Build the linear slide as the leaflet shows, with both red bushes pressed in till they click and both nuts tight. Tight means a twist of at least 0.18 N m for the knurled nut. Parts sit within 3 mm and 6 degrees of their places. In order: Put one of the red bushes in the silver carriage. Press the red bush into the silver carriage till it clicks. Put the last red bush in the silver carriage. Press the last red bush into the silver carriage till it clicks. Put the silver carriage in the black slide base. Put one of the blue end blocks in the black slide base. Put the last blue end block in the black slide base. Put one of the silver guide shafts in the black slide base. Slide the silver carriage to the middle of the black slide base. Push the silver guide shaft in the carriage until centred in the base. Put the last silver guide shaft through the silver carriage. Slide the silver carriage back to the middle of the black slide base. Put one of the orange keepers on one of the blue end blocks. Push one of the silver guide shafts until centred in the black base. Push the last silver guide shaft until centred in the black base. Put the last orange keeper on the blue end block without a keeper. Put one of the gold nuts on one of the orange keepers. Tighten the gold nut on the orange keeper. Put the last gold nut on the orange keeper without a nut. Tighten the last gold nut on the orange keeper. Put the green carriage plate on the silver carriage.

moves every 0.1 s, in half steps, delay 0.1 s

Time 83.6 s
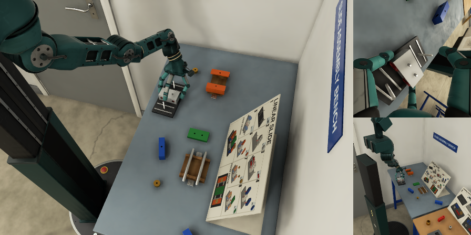C557 R478768457474574438408462494123t500433652i563536652m439535653e441687446

Rt500501501m501499500
Rt500507502m505497500
Rt500509502
Rm503498500
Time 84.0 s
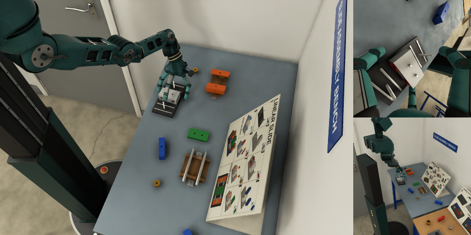C557 R478768457474574438407462494125t500431652i563536652m438536652e441687446

hold
hold
R500476500t500499500i494497500m505497500
R500450497t500505500i489494500m510494500
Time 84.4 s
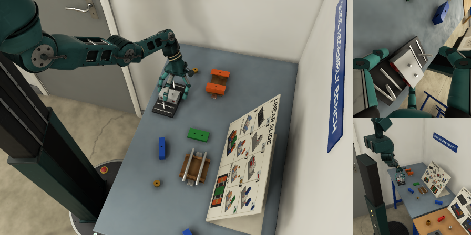C557 R478766458474574438407462494121t500434652i562536652m441534652e440689445

R500436482500506494500t500509500i489493500m511494500
R503432461501512489500i489493500m511494500
R506440437501518483500t500506500i489493500m497501500
R509456410503524479500t500504500i489494500
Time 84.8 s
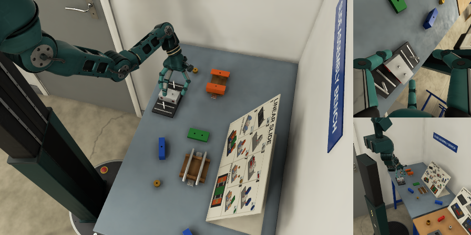C557 R479753451476577442405470500095t500443652i548528652m452528652e434700434

R509470389503528476500t500505500i495497500
R510478380503532473500t500507500i496497500
R511484379503532473500t500508500i496498500
R513488380503532476500t500504500
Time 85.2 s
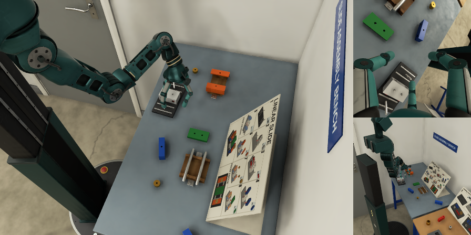C557 R481748428479584450403487520090t500451652i541524652m445532652e427709418

R511492382504532478500t500504500
R511494382504532478500t500506499i492495499m511494500
R511496382504532478500t500501500i500500501m502499500
R513498383506532479500t500501500m505497500
